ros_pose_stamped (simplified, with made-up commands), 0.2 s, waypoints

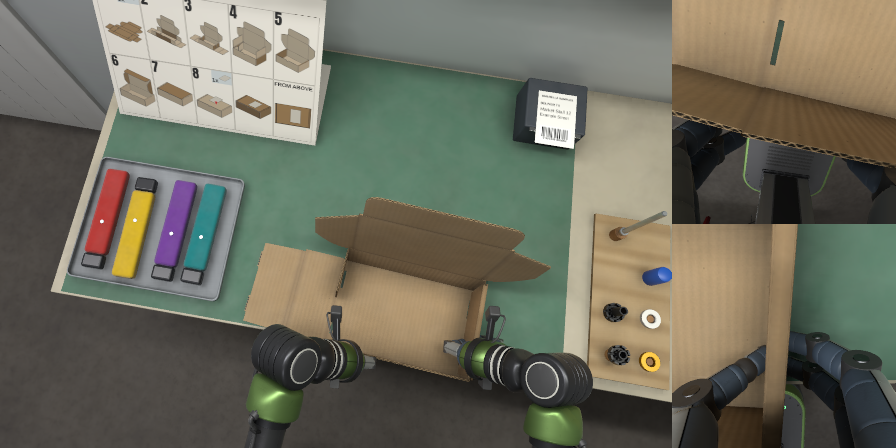R 583 -120 789, 22 -1 -98, 10 -99 4, 4, tips 0 -16 144, 12 7 145, -12 3 145. L 511 120 802, 1 0 -100, 9 -100 0, 62, tips 0 41 145, 12 -39 146, -12 -38 147. Base. Camera 509 127 1760, 25 4 -97, 18 -98 1
right_pose: {position: {x: 0.5827, y: -0.1200, z: 0.7888}, orientation: {x: 0.992, y: 0.053, z: 0.110, w: 0.012}}
right_gripper: {position: 0.0037}
right_thumb: {thumb_x: 0.0000, thumb_y: -0.0158, thumb_z: 0.1444}
right_index: {index_x: 0.0115, index_y: 0.0066, index_z: 0.1451}
right_middle: {middle_x: -0.0115, middle_y: 0.0035, middle_z: 0.1453}
left_pose: {position: {x: 0.5114, y: 0.1201, z: 0.8018}, orientation: {x: -0.999, y: -0.047, z: -0.007, w: 0.002}}
left_gripper: {position: 0.0622}
left_thumb: {thumb_x: 0.0000, thumb_y: 0.0410, thumb_z: 0.1449}
left_index: {index_x: 0.0115, index_y: -0.0385, index_z: 0.1465}
left_middle: {middle_x: -0.0115, middle_y: -0.0381, middle_z: 0.1465}
base: {forward: 0.0000, left: 0.0000, turn_left: 0.000}

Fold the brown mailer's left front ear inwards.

right_pose: {position: {x: 0.5827, y: -0.1200, z: 0.7891}, orientation: {x: 0.992, y: 0.058, z: 0.111, w: 0.011}}
right_gripper: {position: 0.0000}
right_thumb: {thumb_x: 0.0000, thumb_y: 0.0035, thumb_z: 0.1358}
right_index: {index_x: 0.0115, index_y: -0.0171, index_z: 0.1315}
right_middle: {middle_x: -0.0115, middle_y: -0.0052, middle_z: 0.1411}
left_pose: {position: {x: 0.5073, y: 0.1183, z: 0.8015}, orientation: {x: -0.999, y: -0.048, z: -0.001, w: 0.005}}
left_gripper: {position: 0.0616}
left_thumb: {thumb_x: 0.0000, thumb_y: 0.0399, thumb_z: 0.1450}
left_index: {index_x: 0.0115, index_y: -0.0388, index_z: 0.1465}
left_middle: {middle_x: -0.0115, middle_y: -0.0377, middle_z: 0.1465}
